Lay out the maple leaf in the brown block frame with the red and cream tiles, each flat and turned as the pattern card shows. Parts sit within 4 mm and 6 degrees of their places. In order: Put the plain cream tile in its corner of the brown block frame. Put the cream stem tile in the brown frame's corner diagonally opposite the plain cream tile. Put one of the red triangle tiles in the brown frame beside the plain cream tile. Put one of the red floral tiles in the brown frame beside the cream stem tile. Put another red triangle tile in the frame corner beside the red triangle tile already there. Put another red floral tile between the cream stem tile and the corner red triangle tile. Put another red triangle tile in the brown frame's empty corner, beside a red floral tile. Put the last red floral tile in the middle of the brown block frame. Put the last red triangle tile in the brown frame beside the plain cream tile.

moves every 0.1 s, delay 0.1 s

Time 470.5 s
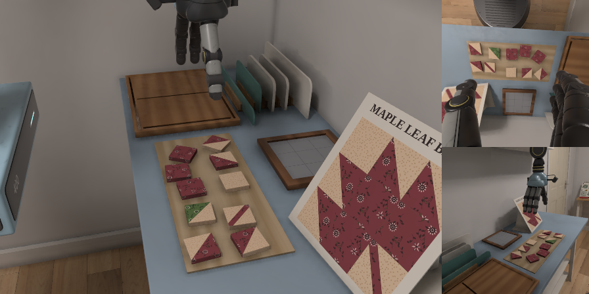C532 R491579444500600500475500597153t500408676i530590678m500590678r470590678e424436385

hold
Ri500503499r500503499
Ri500513494r500513494
Ri500520490r500520490
Ri500527483r500527483
Ri500521485r500521485
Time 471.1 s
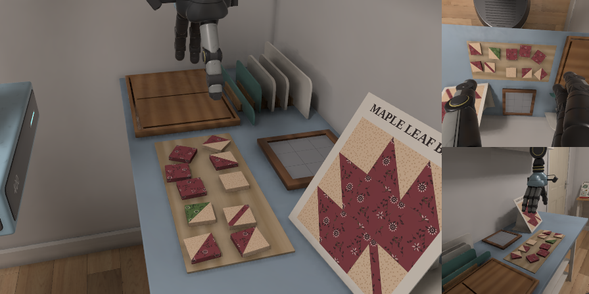C532 R491579444500600500475500597153t500407676i530611668m500590678r470611668e424436385

Ri500513490r500513490
Ri500507494r500507494
hold
hold
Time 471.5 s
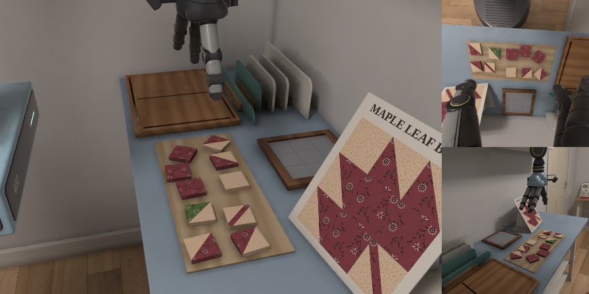C532 R491579444500600500475500597153t500407676i530623658m500590678r470623658e424436385

R501502500t500504500i500501499m500497500
R502506500501500500500t500507500m500493500r500502498
R504514499502500500500t500510500m500490500
R506522498502499501500t500510499m500490499
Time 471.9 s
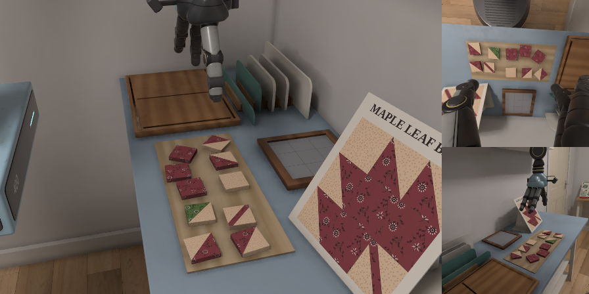C532 R492582444500600501475499597145t500415676i530622659m500582679r470622659e427436386

R509530498502499501500t500509499m500490499
R512536499502499500500t500508500m500490500
R512538499502499500500t500507500m500490500
R511538501502499500500t500506500m500490500
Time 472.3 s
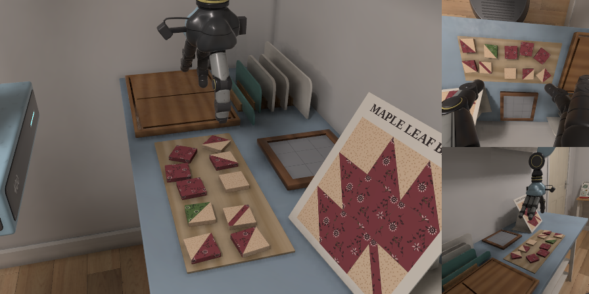C532 R496596443499600504473496596121t500425676i530622659m500569678r470622660e440441388

R511539501502499500500t500507500m500489500
R512540499502500500500t500507500m500489500
R512539498502500500500t500508499m500489500
R511538498502499500500t500509499m500489500
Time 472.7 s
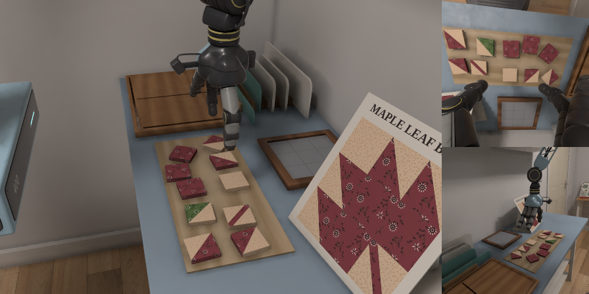C532 R501612443497600506473494596100t500433676i530622659m500556678r470622660e456449392

R510538498502499499500t500509500m500489498
R510539498502499499500t500509500m500489492
R510539498502499500500t500509500m500491490
R509538499502499500500t500509500
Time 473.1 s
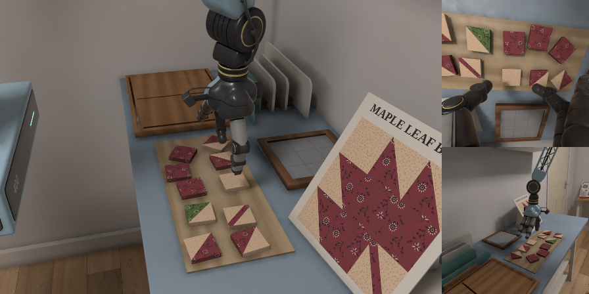C532 R505628443497600508471491595075t500443676i530622659m500541671r470622660e470459395

R507531499t500509499m500496493
R504522500t500510494
R502513501501500499500t500511488
R501509500t500507491
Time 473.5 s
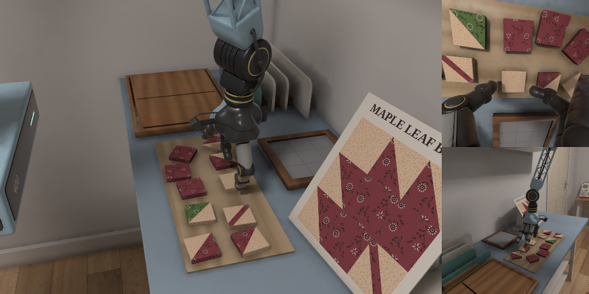C532 R507639443497599510471490595058t500456670i530622659m500537664r470622660e477466397

R500506500t500504492
R499505500t500502498m500499500
Rt500500503i500499500m500495499r500500499
R500501500t500498502i500502498m500501500r500503497
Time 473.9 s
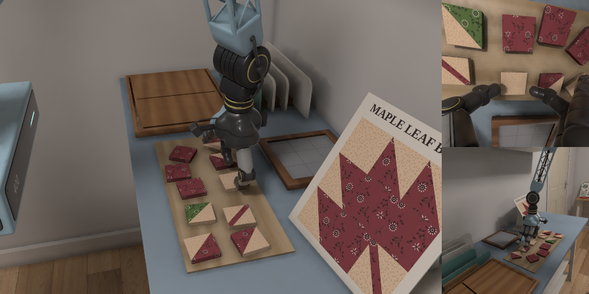C532 R507641443497599510471490595052t500460664i530621660m500535664r470621660e479467398

Rt500500499m500501500
Rt500501497r500503497
Rt500501497i500505496m500501500r500503497
R500502499i500505496
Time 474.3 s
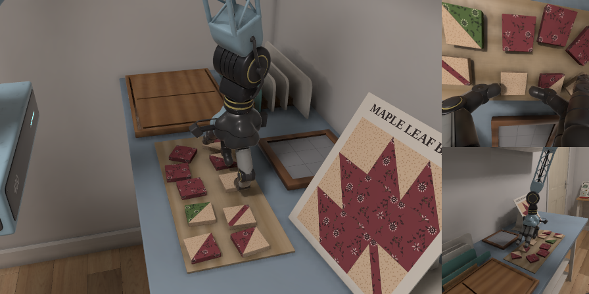C532 R507641443497599510471490595052t500461663i530622660m500536664r470619662e479467398

R501506498i500503497r500503497
R500509499
R499510500r500503497
R498509500i500503497r500503497
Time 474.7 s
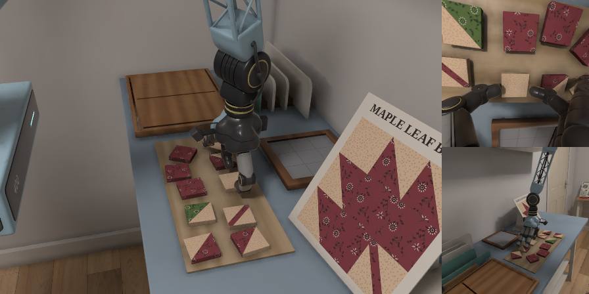C532 R507644443497599510471490595053t500461662i530622660m500537664r470617664e480469399

R500506499r500504496
R501503499i500504496
Rr500506495
hold
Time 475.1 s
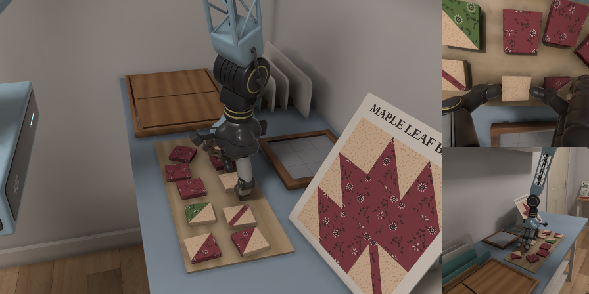C532 R507646442497599510471490595053t500461662i530622660m500537664r470616665e481470400

Rt500502496i500503497r500509492
Rt500505496
Ri500503497
hold
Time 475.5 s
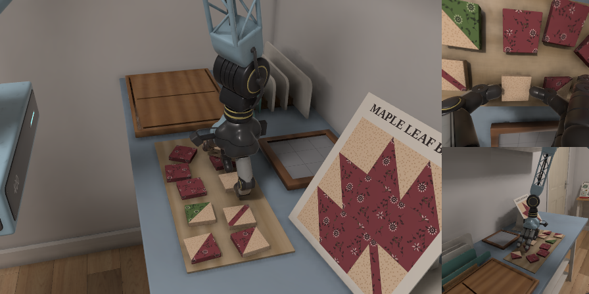C532 R507646442497599510471490595049t500465658i530621660m500537664r470620661e481470400

Rt500498503m500498500
Rt500498503i500501499m500496499r500502498
Ri500499501r500499500
R500500501t500501500i500498501r500499501
Ri500498501m500498499r500499500
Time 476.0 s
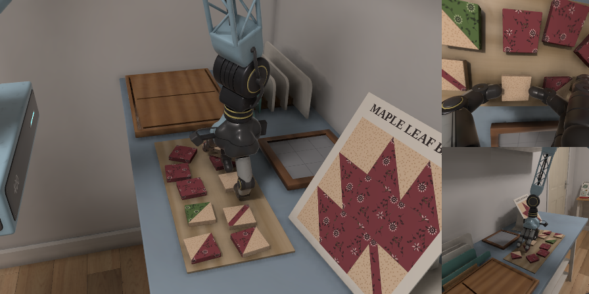C532 R507646442497599510471490595049t500463660i530619662m500535663r470617664e481470400

Rr500501499
R500499500i500494504m500498499
Rt500501499r500495503
R501499500i500495504r500495503
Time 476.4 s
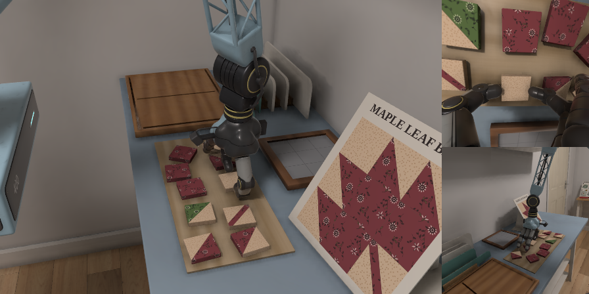C532 R507646443497599510471490595048t500463660i530614665m500535663r470617663e481470400

R501499499r500495503
R501498499r500498502
R500496500m500498499
R499494501i500499500
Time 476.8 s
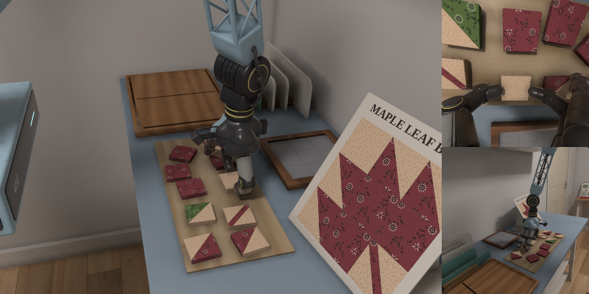C532 R508645442497599510471490595047t500463659i530611668m500534662r470612667e481470400

R499490501
R500487500
R500488500r500500499
R500492500t500501499
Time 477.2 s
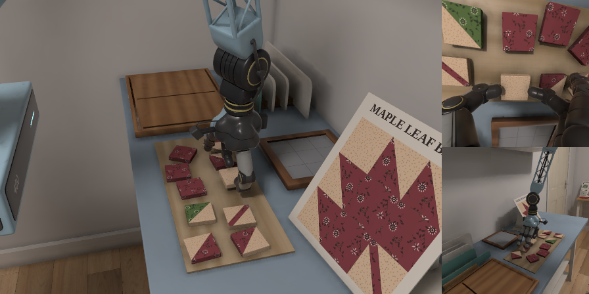C532 R508641443498599510471490595047t500463659i530610668m500533662r470611668e478466398

Rr500500499
Rm500499499
hold
Rr500500501
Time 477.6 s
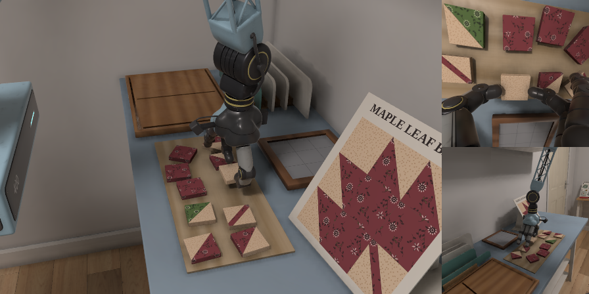C532 R507639443497599510471490595047t500463659i530610668m500534661r470610667e478466397

R501499501
R507495505
R516492512
R531492523499501500500
R543494533
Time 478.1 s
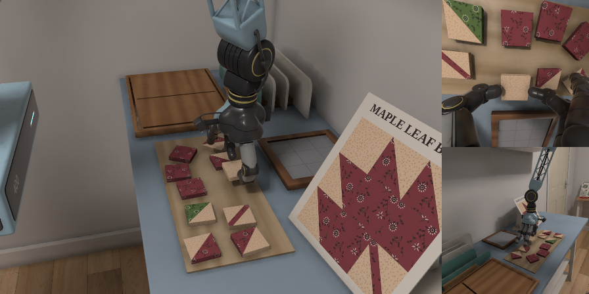C532 R512637446497599510471490595047t500463659i530610668m500534661r470610668e479467398

R549496539
R550498539500501500500
R552498540
R555499541500501499500e518530523
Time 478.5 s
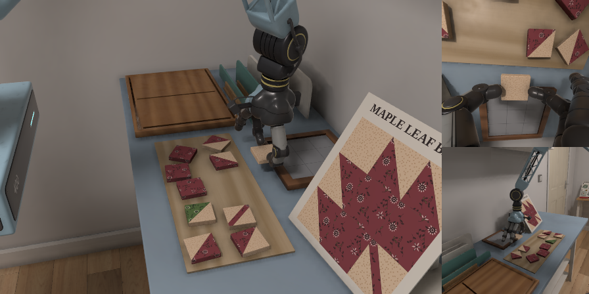C532 R532636462497600509472491596047t500463659i530610668m500534661r470610668e487477404

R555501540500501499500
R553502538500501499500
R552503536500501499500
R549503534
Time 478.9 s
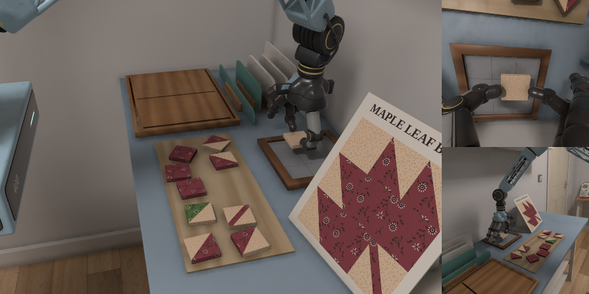C532 R554636478497600508474491596047t500463659i530610668m500534661r470610668e495492414

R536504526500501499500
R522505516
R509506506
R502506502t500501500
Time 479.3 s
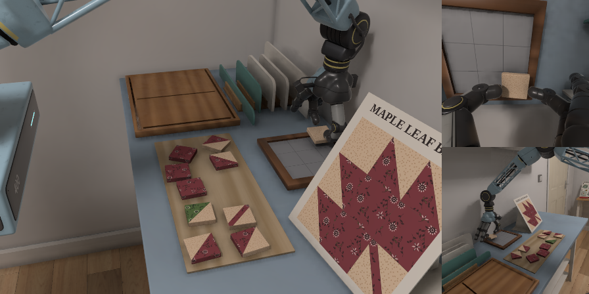C532 R567638487497600507475492596046t500464659i530610668m500533661r470610668e499503419

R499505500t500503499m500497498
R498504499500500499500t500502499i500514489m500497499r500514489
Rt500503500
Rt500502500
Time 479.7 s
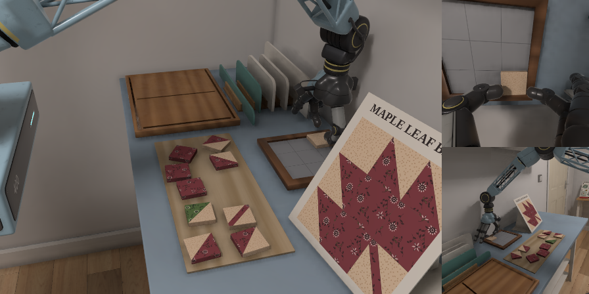C532 R567640487498600508475492596042t500466658i530617662m500530660r470618663e499503419

Rt500504499i500500501m500498499r500499500
Rt500501500i500502499m500499500r500502498
Rt500498500m500503500
R500501501498498499500t500494503m500507503
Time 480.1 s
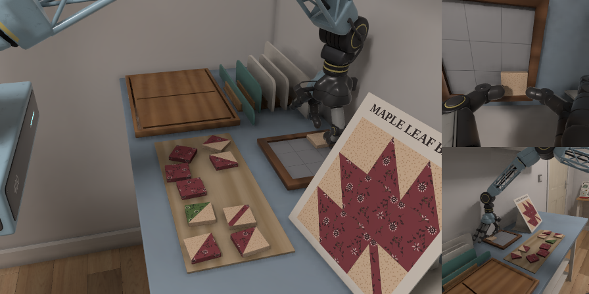C532 R567640487498600508474492596038t500468658i530624658m500529660r470623658e498503419

R500502501497496499500t500494503m500507504
R499503502496497499500
R500504500496499499500
R500507501497500499500
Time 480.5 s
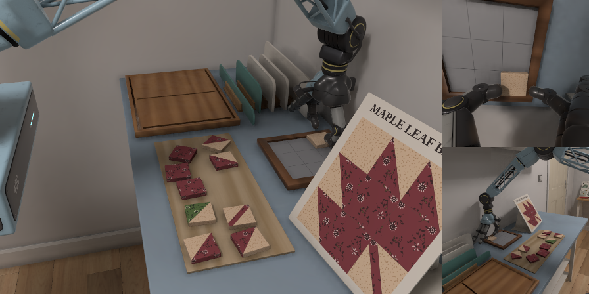C532 R567641488499600503471496596051t500463660i530624658m500536663r470625657e498504423

R500508501t500499500
R500507500
R500504500
hold
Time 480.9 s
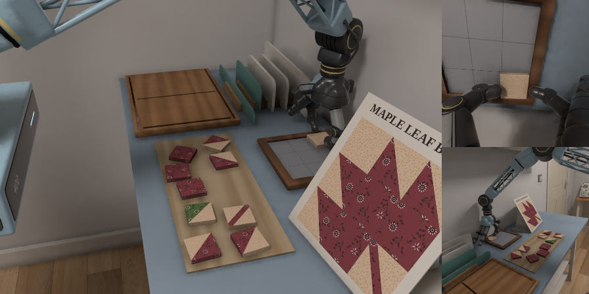C532 R567643488500600501471499596051t500463660i530624658m500536663r470625657e498506425

Rt500498502
Rt500501499m500498497
Rt500504499m500495497
hold
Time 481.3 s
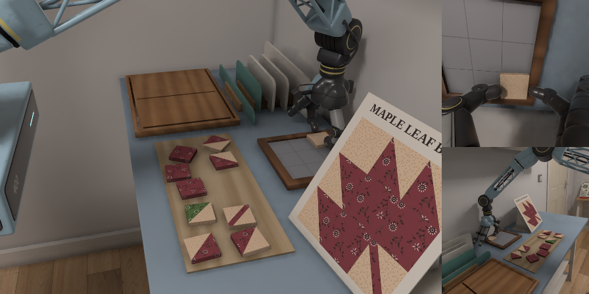C532 R567643488500600501471499596049t500463658i530624658m500535662r470625657e498506425

Rm500496499
R499501500t500502500m500497499
hold
Rt500503500
